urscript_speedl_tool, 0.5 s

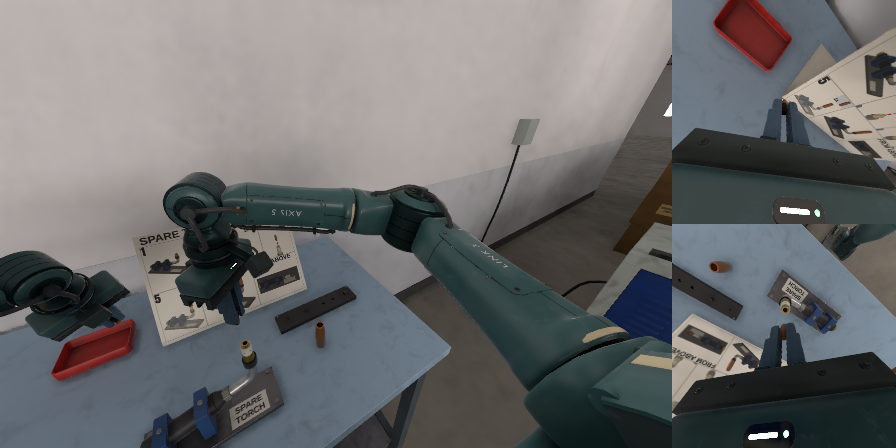R -175 315 270, 0 100 1, -20 1 -98, 8. L -476 399 329, -22 89 40, 54 -24 81, 8. Base. Camera 572, 0 46 89, 100 0 0

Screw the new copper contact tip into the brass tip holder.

speedl(in_tool([-0.002, 0.009, 0.031, -0.01, 0.01, -0.13]), a=5) # right
rq_move(255) # right
speedl(in_tool([0.122, -0.099, 0.149, -0.01, 0.33, 0.53]), a=5) # left
rq_move(242) # left
set_base([0.000, 0.000, 0.000])
